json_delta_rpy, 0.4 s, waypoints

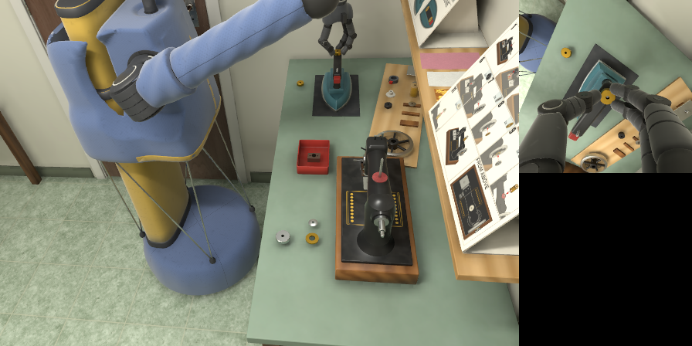R 591 293 935, 0 0 -100, 81 58 0, 15, tips 0 -19 175, 15 16 176, -15 20 177. Base. Camera 701 -1211 1801, -21 68 -70, 97 20 -9

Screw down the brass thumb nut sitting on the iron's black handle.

{"arm": {"position": {"x": 1.1, "y": -0.4, "z": 1.0}, "grip": 0.12, "thumb": {"thumb_x": 0.0, "thumb_y": -2.4, "thumb_z": 0.2}, "index": {"index_x": 0.0, "index_y": 2.2, "index_z": 0.3}, "middle": {"middle_x": 0.0, "middle_y": 2.4, "middle_z": 0.3}}, "base": {"forward": 0.0, "left": 0.1, "turn_left": 0.0}}
